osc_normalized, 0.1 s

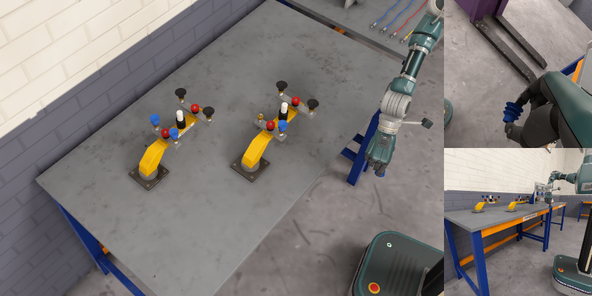R 316 24 925, -7 -1 -100, -7 100 0, 12, tips 16 29 124, 16 66 125, 7 45 63, -10 43 56, -22 41 51. Base. Camera 373 950 2155, 29 -50 -82, -88 -48 -2

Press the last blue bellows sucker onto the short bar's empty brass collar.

[0.066, -0.039, 0.109, 0.001, -0.024, 0.010, 1.00, 0.000, 0.000, 0.000, 0.000, 0.000, 0.000, 0.000, 0.000, 0.000, 0.000, 0.000, 0.000, 0.000, 0.000, 0.000, 0.000, 0.000, 0.000]
